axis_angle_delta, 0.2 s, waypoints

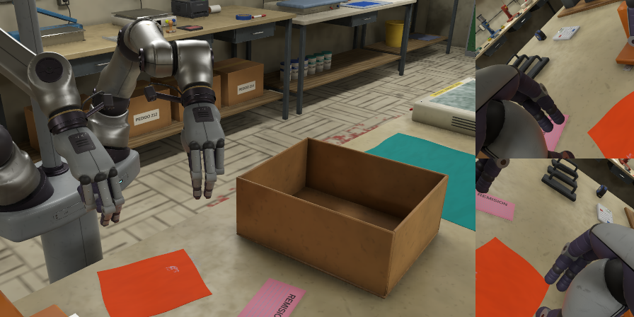R 513 -327 153, 2 3 -100, 91 -41 0, 29, tips 17 29 136, 25 74 137, 5 75 137, -11 30 87. L 624 -196 172, 8 -12 -99, -71 69 -14, 33, tips 16 -26 137, 25 -76 138, 6 -76 138, -11 -30 88. Camera 1109 -880 608, -46 78 -42, 86 50 0

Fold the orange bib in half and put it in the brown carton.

right position: 1.5 -1.2 -4.0; rotation: 0.38 -0.45 -0.80 0.7; gripper: 3.3; thumb: -0.1 -0.2 0.1; index: 0.0 0.3 0.0; middle: 0.0 0.1 0.1; ring: 0.0 0.0 0.1
left position: -0.3 -1.9 -5.0; rotation: 0.55 0.84 0.00 2.2; gripper: 3.4; thumb: 0.0 0.0 0.0; index: 0.0 -0.1 0.0; middle: 0.0 0.0 0.0; ring: 0.0 0.0 0.0
